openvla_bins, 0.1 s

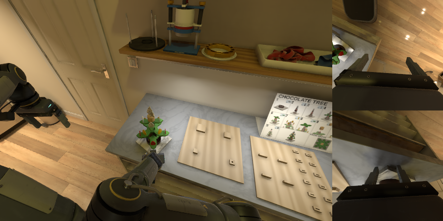R -69 273 756, -5 24 97, -100 7 -7, 52. L -473 59 535, 0 71 71, -100 2 -2, 110. Base. Camera 1611, 0 -70 -71

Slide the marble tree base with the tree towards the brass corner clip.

128 128 130 128 128 128 120 128 128 128 128 128 128 255 128 128 128
